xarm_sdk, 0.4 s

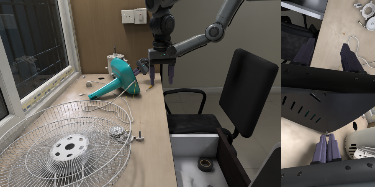R 664 -297 53, 82 3 -57, 53 -41 74, 7. L 497 219 199, 0 0 -100, 99 13 0, 60. Base. Camera 540 937 461, 5 -92 -40, -100 -4 -3
right.set_servo_cartesian([664.1, -297.3, 52.6, 127.8, -20.7, 77.0])
right.set_gripper_position(60)
left.set_servo_cartesian([496.8, 218.7, 199.1, 179.8, 0.0, 97.3])
left.set_gripper_position(546)
base.move(0.0, 0.0, 0.0)

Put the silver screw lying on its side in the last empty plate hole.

right.set_servo_cartesian([669.2, -310.8, 36.4, 137.0, -26.4, 65.8])
right.set_gripper_position(0)
left.set_servo_cartesian([496.8, 218.7, 199.1, 179.9, 0.0, 97.3])
base.move(0.0, -0.1, 0.0)
